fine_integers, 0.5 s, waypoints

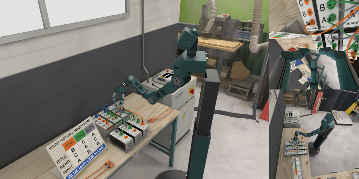R 579 -90 296, 9 54 -84, -92 -27 -27, 32, tips 0 -24 152, 21 12 152, -21 12 152. Base. Camera 63 1326 1252, 22 -85 -48, -97 -24 -2
57898,-8958,29562,-21335,14805,3377,3206,0,-2447,15222,2102,1213,15212,-2100,1212,15237,0,0,0

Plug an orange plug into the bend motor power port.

58405,-8953,29277,-21336,14837,3422,3124,0,-2456,15221,2105,1163,15206,-2074,1211,15245,-2304,0,6
